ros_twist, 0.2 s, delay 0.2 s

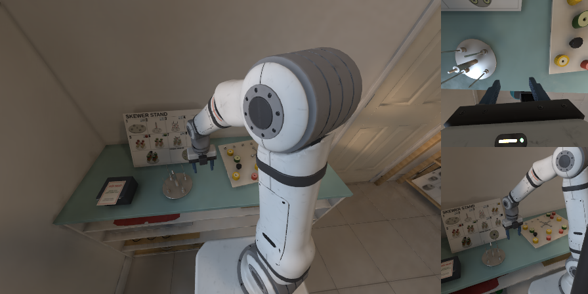R 423 181 147, 0 1 -100, 13 -99 -1, 63. Base. Camera 6 143 671, 72 -6 -69, -9 -100 0

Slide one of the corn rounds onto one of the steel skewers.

twist: {linear: {x: 0.048, y: -0.238, z: -0.048}, angular: {x: 0.02, y: 0.00, z: -0.29}}
gripper: {position: 0.063}
cmd_vel: {linear: {x: 0.000, y: 0.000}, angular: {z: 0.00}}
